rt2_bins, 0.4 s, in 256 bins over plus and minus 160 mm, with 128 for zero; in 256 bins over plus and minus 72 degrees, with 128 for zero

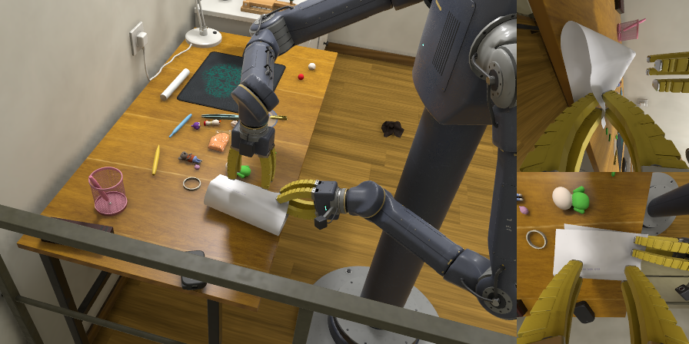R 491 51 112, 0 0 -100, -92 39 0, 67. L 410 43 29, 89 -34 -31, 28 -13 95, 0. Camera 564 940 953, -7 -73 -68, -100 5 5

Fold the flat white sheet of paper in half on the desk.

0 134 137 122 128 128 128 103 128 128 128 128 128 128 255
